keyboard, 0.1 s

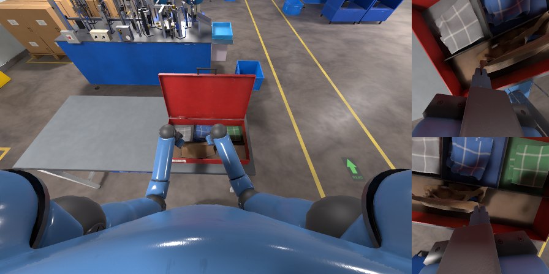R 46 739 416, -6 96 27, 95 -3 31, 2. L -162 748 412, 7 97 24, 81 9 -58, 2. Base. Head 0 58. Camera 1671, 0 85 53, 100 0 0

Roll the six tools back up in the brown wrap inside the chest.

R> x1 L> x2
